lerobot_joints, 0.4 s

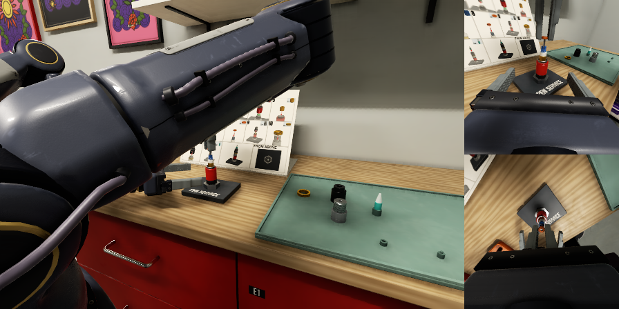R joints 18 62 69 77 -70 94 -92, 542 -98 135, 0 0 -100, -60 -80 0, 13. L joints 3 66 15 120 149 68 -31, 502 -61 64, 73 -68 -9, -68 -73 0, 110. Torso joints 531. Base. Camera 16 -403 288, 87 40 -29, 41 -91 -3
{"right_j1.pos": 17.7, "right_j2.pos": 62.0, "right_j3.pos": 68.6, "right_j4.pos": 76.8, "right_j5.pos": -69.8, "right_j6.pos": 93.6, "right_j7.pos": -91.8, "right_grip.pos": 12, "left_j1.pos": 3.0, "left_j2.pos": 66.2, "left_j3.pos": 15.3, "left_j4.pos": 119.5, "left_j5.pos": 149.4, "left_j6.pos": 67.8, "left_j7.pos": -30.9, "left_grip.pos": 100, "t1.pos": 530.8, "forward.pos": 0.0, "left.pos": 0.0, "turn_left.pos": 0.0}

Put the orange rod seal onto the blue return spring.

{"right_j1.pos": 17.9, "right_j2.pos": 62.9, "right_j3.pos": 69.4, "right_j4.pos": 76.9, "right_j5.pos": -70.8, "right_j6.pos": 94.0, "right_j7.pos": -91.5, "right_grip.pos": 10, "left_j1.pos": 3.1, "left_j2.pos": 66.3, "left_j3.pos": 15.3, "left_j4.pos": 119.5, "left_j5.pos": 149.4, "left_j6.pos": 67.8, "left_j7.pos": -30.9, "left_grip.pos": 100, "t1.pos": 531.1, "forward.pos": 0.0, "left.pos": 0.2, "turn_left.pos": 0.0}
